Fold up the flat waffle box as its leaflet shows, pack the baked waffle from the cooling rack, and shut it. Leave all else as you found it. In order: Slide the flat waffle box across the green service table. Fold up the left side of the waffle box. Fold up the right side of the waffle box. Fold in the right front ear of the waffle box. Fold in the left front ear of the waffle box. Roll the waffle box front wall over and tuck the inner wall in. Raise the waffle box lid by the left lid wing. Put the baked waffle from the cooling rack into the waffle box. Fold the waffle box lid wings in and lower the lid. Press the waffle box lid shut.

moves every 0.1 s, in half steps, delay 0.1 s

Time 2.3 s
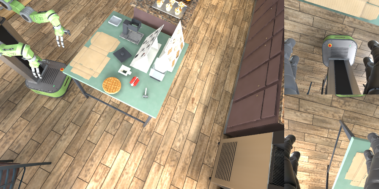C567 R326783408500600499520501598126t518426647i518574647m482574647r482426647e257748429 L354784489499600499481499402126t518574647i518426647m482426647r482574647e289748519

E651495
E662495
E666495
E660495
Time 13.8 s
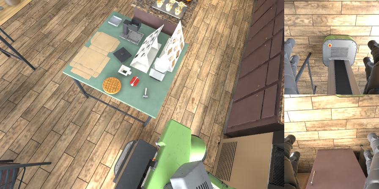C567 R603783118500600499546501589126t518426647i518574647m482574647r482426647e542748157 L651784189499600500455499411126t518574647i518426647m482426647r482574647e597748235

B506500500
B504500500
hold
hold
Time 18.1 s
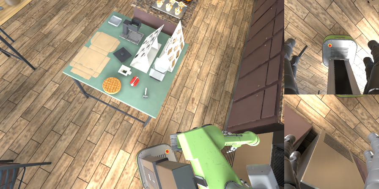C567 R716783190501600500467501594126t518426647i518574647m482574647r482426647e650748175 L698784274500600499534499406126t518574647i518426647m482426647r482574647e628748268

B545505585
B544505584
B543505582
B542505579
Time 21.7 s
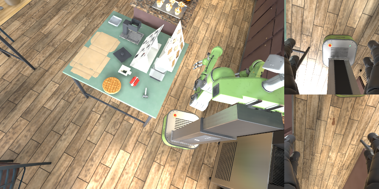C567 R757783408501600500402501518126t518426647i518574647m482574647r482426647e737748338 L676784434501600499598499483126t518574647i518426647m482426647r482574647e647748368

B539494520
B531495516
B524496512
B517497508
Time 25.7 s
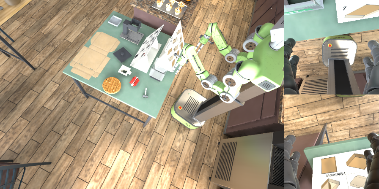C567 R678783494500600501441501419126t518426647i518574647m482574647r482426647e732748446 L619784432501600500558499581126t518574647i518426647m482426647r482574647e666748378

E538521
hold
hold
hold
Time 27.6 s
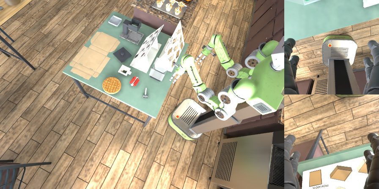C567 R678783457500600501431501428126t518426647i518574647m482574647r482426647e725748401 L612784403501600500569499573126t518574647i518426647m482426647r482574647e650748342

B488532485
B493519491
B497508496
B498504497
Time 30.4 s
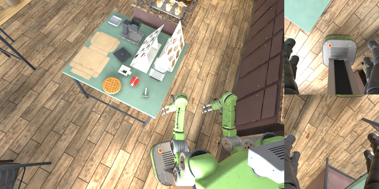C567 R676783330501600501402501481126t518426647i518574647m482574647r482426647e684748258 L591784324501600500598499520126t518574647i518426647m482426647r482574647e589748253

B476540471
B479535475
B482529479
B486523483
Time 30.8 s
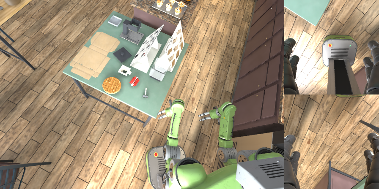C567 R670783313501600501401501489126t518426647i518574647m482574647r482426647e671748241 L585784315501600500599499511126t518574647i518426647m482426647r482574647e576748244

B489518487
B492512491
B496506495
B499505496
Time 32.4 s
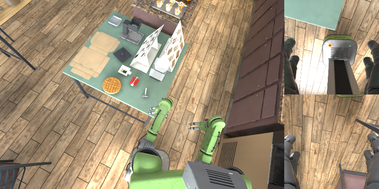C567 R643783289501600500403501524126t518426647i518574647m482574647r482426647e616748221 L563784320501600499597499477126t518574647i518426647m482426647r482574647e528748258

B502559451
B502554455
B501548461
B500541466
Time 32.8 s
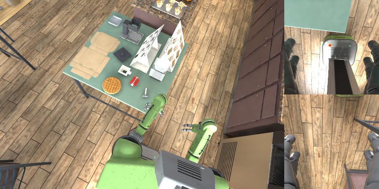C567 R631783285501600500407501536126t518426647i518574647m482574647r482426647e599748220 L555784326501600499594499465126t518574647i518426647m482426647r482574647e516748267

B500533473
B500523481
B500513489
B500505496
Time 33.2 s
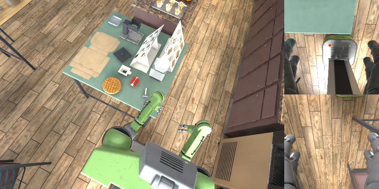C567 R622783283501600500410501544126t518426647i518574647m482574647r482426647e585748221 L551784330501600499590499457126t518574647i518426647m482426647r482574647e506748275

B500504500
B501508501
B501514500
B502519500
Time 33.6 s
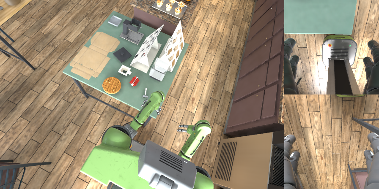C567 R622783283501600500410500544126t518426647i518574647m482574647r482426647e582748223 L551784331500600499590500456126t518574647i518426647m482426647r482574647e503748277

B502524500
B502529501
B502534500
B503538500
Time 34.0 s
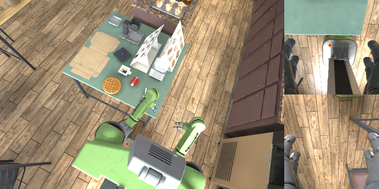C567 R613783289501600500410501544126t518426647i518574647m482574647r482426647e575748227 L542784336500600499590499456126t518574647i518426647m482426647r482574647e496748281

B504542500
B504546501
B504551500
B504554500
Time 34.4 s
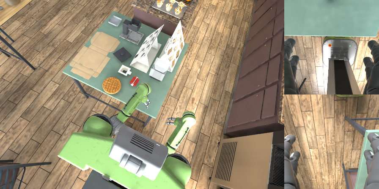C567 R596783299501600500410501544126t518426647i518574647m482574647r482426647e555748239 L524784346500600499590499456126t518574647i518426647m482426647r482574647e476748293

B505557500
B505560501
B505563500
B505565500
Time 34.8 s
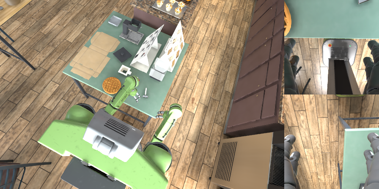C567 R577783310501600500410501544126t518426647i518574647m482574647r482426647e539748249 L506784358500600499590499457126t518574647i518426647m482426647r482574647e460748303

B506568500
B506570501
B506570501
B506571500
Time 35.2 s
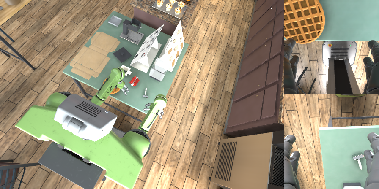C567 R549783327501600500410501544126t518426647i518574647m482574647r482426647e508748268 L478784375500600499590499457126t518574647i518426647m482426647r482574647e429748321

B506572500
B506572500
B506572501
B506572501
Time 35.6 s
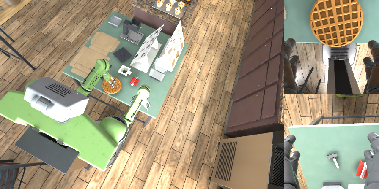C567 R526783341501600500410501544126t518426647i518574647m482574647r482426647e488748280 L454784389500600499590499457126t518574647i518426647m482426647r482574647e409748333

B505571500
B505569500
B506568500
B506566500
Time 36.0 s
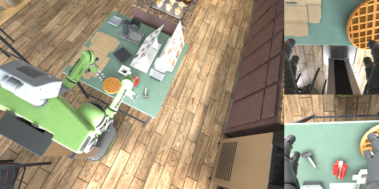C567 R496783359501600500410501544126t518426647i518574647m482574647r482426647e456748299 L425784406500600499590499457126t518574647i518426647m482426647r482574647e377748353

B505563500
B505560501
B505558501
B504555500
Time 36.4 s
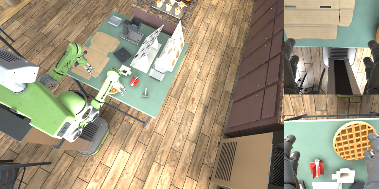C567 R476783371501600500410501544126t518426647i518574647m482574647r482426647e438748310 L404784419501600499590499457126t518574647i518426647m482426647r482574647e359748363

B504551500
B504547500
B504544500
B503539500
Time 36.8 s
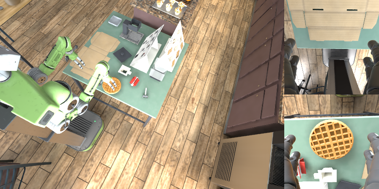C567 R455783384501600500410501544126t518426647i518574647m482574647r482426647e415748323 L383784431501600499590499457126t518574647i518426647m482426647r482574647e336748377

B503535501
B502530501
B502525500
B502520500
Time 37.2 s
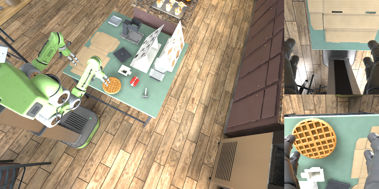C567 R442783392501600500410501544126t518426647i518574647m482574647r482426647e404748330 L370784439501600499590499457126t518574647i518426647m482426647r482574647e325748383

B501515500
B500510500
hold
hold
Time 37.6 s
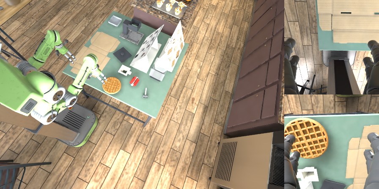C567 R437783395501600500410501544126t518426647i518574647m482574647r482426647e400748332 L365784441501600499590499457126t518574647i518426647m482426647r482574647e321748386

hold
hold
hold
hold
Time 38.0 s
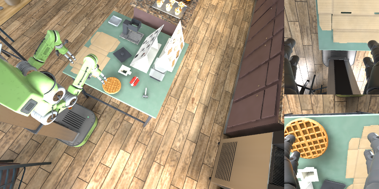C567 R438783394501600500410501544126t518426647i518574647m482574647r482426647e400748332 L366784441500600499590499457126t518574647i518426647m482426647r482574647e321748386

R488506526 L479512503497500495500
R480514552 L463524506496498491500e478518491
R478518566 L458530509497498488500
R478520566e508512525 L460530508497498488500e475516485
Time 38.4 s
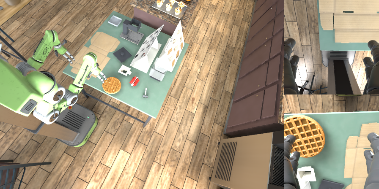C567 R435785401501600500410501544126t518426647i518574647m482574647r482426647e402750339 L361787442505600497590494458126t518574647i518426647m482426647r482574647e317752384

R478518566 L459532506495498489500
R477516564 L459532506495496489500e480508485
R477518564e508504549 L459532506497496488500
R478518566502498499500 L457528507497498488500
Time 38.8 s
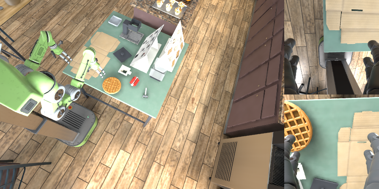C567 R431789415501600499410501544126t518426647i518574647m482574647r482426647e404751349 L353794444514599494590485460126t518574647i518426647m482426647r482574647e313754381

R478518566 L457528507495498489500
R479518568 L460530508495498489500
R478518566 L460532508497498488500
R478514566 L460530508497498488500
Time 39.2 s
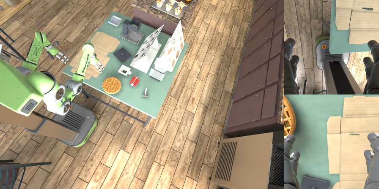C567 R427793428501600499410502543126t518426647i518574647m482574647r482426647e405751357 L346800446521597491589477462126t518574647i518426647m482426647r482574647e311757380

R477514564 L460530508495498489500
R478516561 L460530508495498489500
R478520561 L460530508495498489500
R479522559 L460528508497496490500
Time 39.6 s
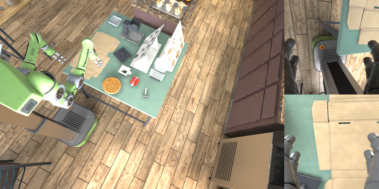C567 R422798444501600499410502543126t518426647i518574647m482574647r482426647e406751372 L336808448531594487587466464126t518574647i518426647m482426647r482574647e308760381

R482526555 L460528508497496490500
R485530552 L459528506495498489500
R486532549 L459530506495498489500
R485534547 L459530506497498488500
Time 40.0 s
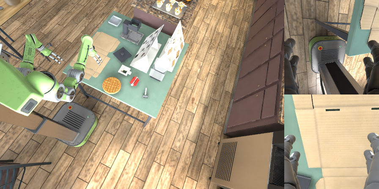C567 R418804456501600499410502543126t518426647i518574647m482574647r482426647e405750382 L328814450539591484585458468126t518574647i518426647m482426647r482574647e306761383

R486536544 L461530506497498488500
R486536544 L461530506496498491500
R487536546 L461532506496498491500
R487534546 L463530506497498490500
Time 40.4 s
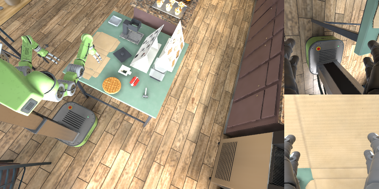C567 R416811465501600499410502543126t518426647i518574647m482574647r482426647e405747388 L320820452546587482582451470126t518574647i518426647m482426647r482574647e304762387

R491520528 L476518505499498494500
hold
hold
hold
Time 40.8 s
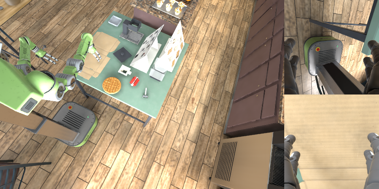C567 R413816472501600499410502543126t518426647i518574647m482574647r482426647e404742395 L315824453551584481579446472126t518574647i518426647m482426647r482574647e302763390

hold
hold
hold
R501498497
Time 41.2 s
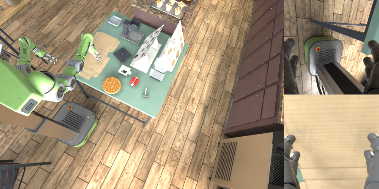C567 R414816471501600500410501543126t518426647i518574647m482574647r482426647e404743395 L315824453550584481580446472126t518574647i518426647m482426647r482574647e302763390

hold
hold
R502500495
R503504496
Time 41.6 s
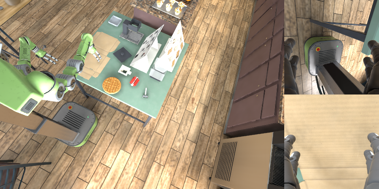C567 R414816471501600500410501543126t518426647i518574647m482574647r482426647e404743395 L315824453550584481580446472126t518574647i518426647m482426647r482574647e302763390

R503508496
R503508496
R503506496
R500506496501498502500
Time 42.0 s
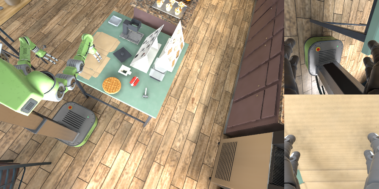C567 R414818471501600500410501543126t518426647i518574647m482574647r482426647e405743395 L315824453550584481580446472126t518574647i518426647m482426647r482574647e302763390

R500506496
R502508495
R505506496502500499500
R505506496
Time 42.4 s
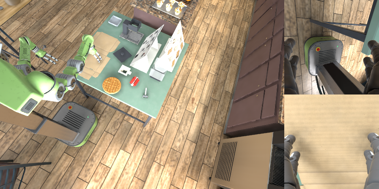C567 R414819471501600500409501542126t518426647i518574647m482574647r482426647e405744395 L315824453550584481580446472126t518574647i518426647m482426647r482574647e302763390

R503506496
R501508497
R500508496
R501498497
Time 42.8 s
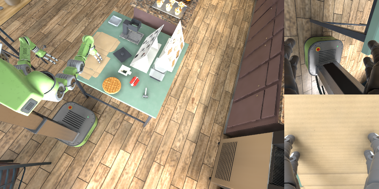C567 R415821471501600501409501542126t518426646i518574647m482574647r482426647e405744395 L315824453550584481580446472126t518574647i518426647m482426647r482574647e302763390

R500498496
hold
hold
hold
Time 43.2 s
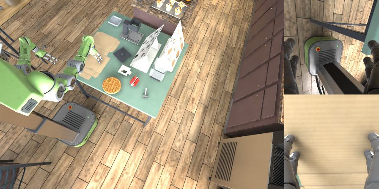C567 R415821471501600501409501542126t518426647i518574647m482574647r482426647e405744394 L315824453550584481580446472126t518574647i518426647m482426647r482574647e302763390

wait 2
R500502496
hold
R500504496
R500506496
R497506495
R496506491
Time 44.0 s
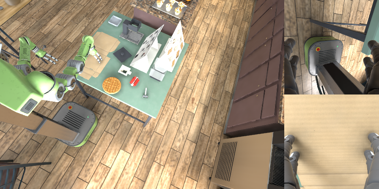C567 R415821471501600501409501542126t518425646i518574647m482574647r482426646e405744394 L315824453550584481580446472126t518574647i518426647m482426647r482574647e302763390

R494506487
R493506486t500502501
R488506479
R482506471r500502501
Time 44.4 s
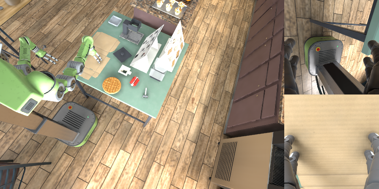C567 R413821469501600501409501542126t518425646i518575646m482574646r482425646e404747392 L315824453550584481580446472126t518574647i518426647m482426647r482574647e302763390

R477506466
R476508465t501502501
R477508466i500499501
R477508466r500502501
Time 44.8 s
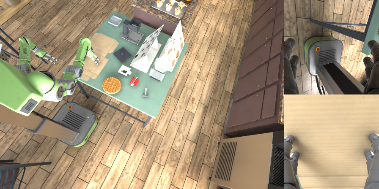C567 R409821464501600501409501542126t518425647i518575646m482574646r482425646e402752387 L315824453550584481580446472126t518574647i518426647m482426647r482574647e302763390

R476508465t501503501i500498501
R476508465
R476508465m500499501r500502501
R477508466
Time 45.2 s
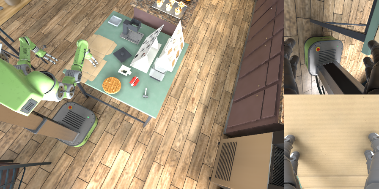C567 R404821458502600501409501542126t518426647i518575646m482575646r482425647e400757380 L315824453550584481580446472126t518574647i518426647m482426647r482574647e302763390

R477508466r500503501
R476508467i500497500m500498500
R475508466
R476508465i500497501
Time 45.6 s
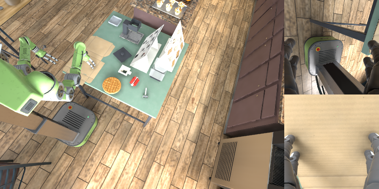C567 R399821452502600501409501542126t518426647i518574646m482574646r482426647e397761373 L315824453550584481580446472126t518574647i518426647m482426647r482574647e302763390

R477508466
R477506466
R476506465
R477508466m500498501
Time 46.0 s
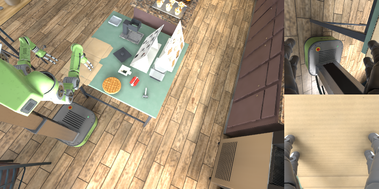C567 R395821446502600501409501542126t519426647i518574646m482574646r482426647e396763369 L315824453550584481580446472126t518574647i518426647m482426647r482574647e302763390

R477508466
R477508466
R477508466
R476506465i500497501
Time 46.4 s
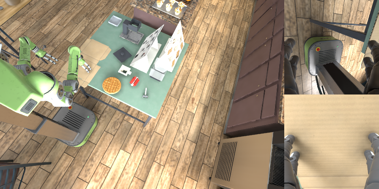C567 R390821440502600501409501542126t519426647i518574646m482574646r482426647e394766362 L315824453550584481580446472126t518574647i518426647m482426647r482574647e302763390

R476506465
R477508466t500503500i500497501r500503500
R477508466i500497501
R477506466i500497502
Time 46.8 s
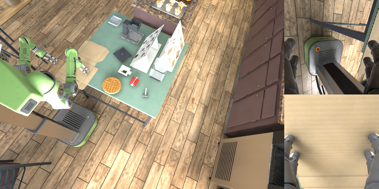C567 R386821435501600501409501542126t518426646i518574646m482574646r482426646e393768358 L315824453550584481580446472126t518574647i518426647m482426647r482574647e302763390

R483506473m500498501r500503501
R489506481t501503501i500496502
R491506486t501503502
R494508487
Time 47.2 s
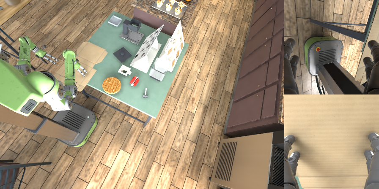C567 R382821431501600501409501542126t519426646i518574647m482574646r482427646e392769354 L315824453550584481580446472126t518574647i518426647m482426647r482574647e302763390

R495508489r500502502
R497508490m500499501
Rt500502501r500501501
Rr500501501
hold
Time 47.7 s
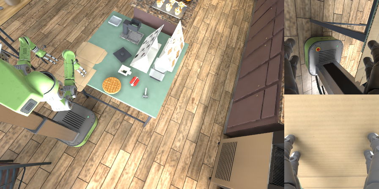C567 R382821430501600501409501542126t518427647i518574647m482574647r482427647e392769353 L315824453550584481580446472126t518574647i518426647m482426647r482574647e302763390

L505508497
R499508494 L509520496
R499506494 L513526494
Ri500498501r500500499 L514528493
